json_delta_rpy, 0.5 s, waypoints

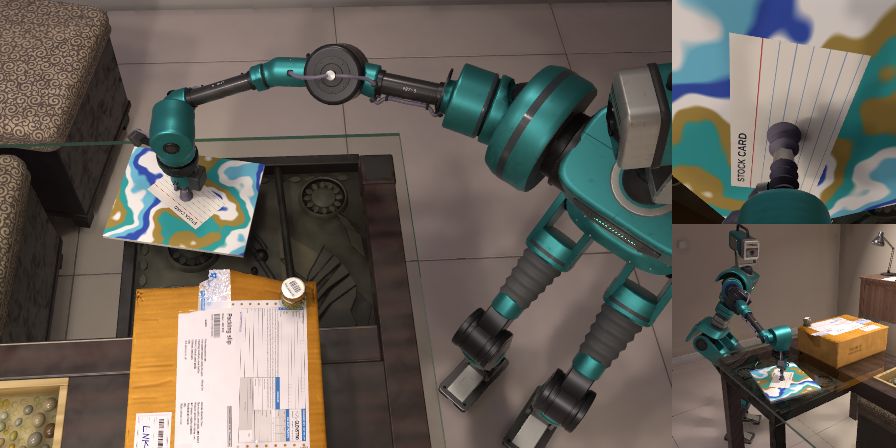R 404 -632 8, 0 0 -100, -93 -38 0, 0. Camera 846 44 1158, -43 -32 -85, -65 76 4

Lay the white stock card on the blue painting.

{"arm": {"position": {"x": 0.1, "y": 0.1, "z": -0.4}, "rotation": {"roll": -0.1, "pitch": 0.1, "yaw": 0.7}, "grip": 1.00}}
